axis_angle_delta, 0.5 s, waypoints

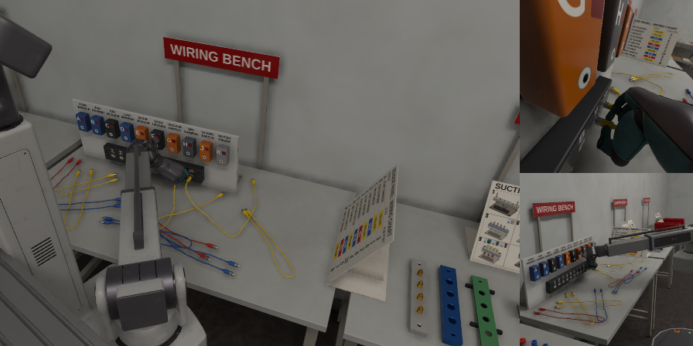R 635 501 57, 43 15 -89, 32 -95 0, 0, tips 16 36 105, 19 57 103, 7 32 70, -8 28 64, -17 31 57. Base. Camera -271 -493 1047, 68 45 -58, 59 -81 6

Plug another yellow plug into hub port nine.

position: 1.0 0.3 -0.1; rotation: -0.07 0.59 0.81 0.1; gripper: 0.0; thumb: 0.3 1.7 -1.2; index: 0.4 -1.6 -1.0; middle: 0.0 0.0 0.0; ring: -0.1 0.0 0.0; little: 0.1 0.0 0.1
